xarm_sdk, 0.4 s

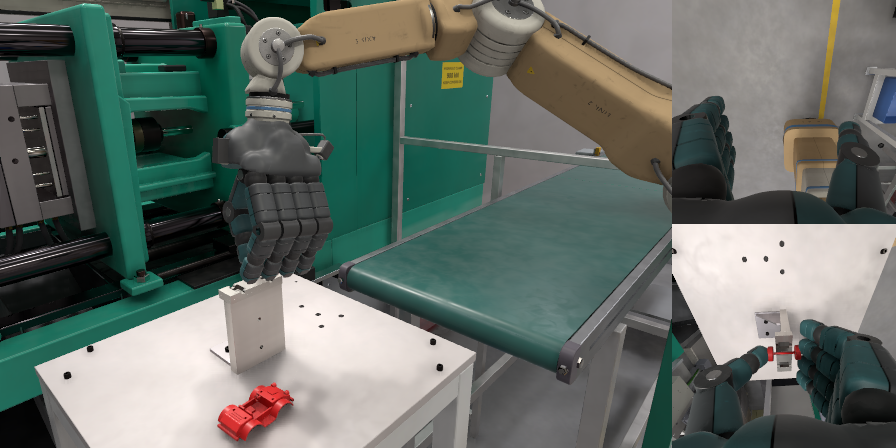R 449 -675 1104, 17 5 -98, 3 100 5, 41, tips 0 -35 179, 43 32 183, 14 32 183, -14 32 183, -43 32 183. L 652 241 853, 0 0 -100, 0 -100 0, 156, tips 0 97 180, 43 -93 183, 14 -93 183, -14 -93 183, -43 -93 183. Camera 804 -180 1347, -67 -67 -32, -70 71 -2
right.set_servo_cartesian([448.8, -675.0, 1103.8, 176.8, 9.6, 177.9])
right.set_gripper_position(225)
right.move_thumb(0.0, -34.8, 179.3)
right.move_index(42.7, 32.3, 183.5)
right.move_middle(14.2, 32.4, 183.5)
right.move_ring(-14.2, 32.3, 183.5)
right.move_little(-42.7, 32.2, 183.5)
left.set_servo_cartesian([652.5, 241.1, 853.1, -179.9, 0.1, 0.0])
left.set_gripper_position(850)
left.move_thumb(0.0, 96.6, 180.2)
left.move_index(42.7, -93.4, 183.4)
left.move_middle(14.2, -93.4, 183.4)
left.move_ring(-14.2, -93.4, 183.4)
left.move_little(-42.7, -93.4, 183.4)

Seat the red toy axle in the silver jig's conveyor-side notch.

right.set_servo_cartesian([449.0, -674.3, 1101.3, 176.5, 10.0, 177.4])
right.set_gripper_position(143)
right.move_thumb(0.0, -11.8, 172.3)
right.move_index(42.7, 19.8, 180.5)
right.move_middle(14.2, 18.9, 179.5)
right.move_ring(-14.2, 18.8, 180.5)
right.move_little(-42.7, 19.8, 180.5)
left.set_servo_cartesian([652.5, 241.1, 853.0, -180.0, 0.1, 0.0])
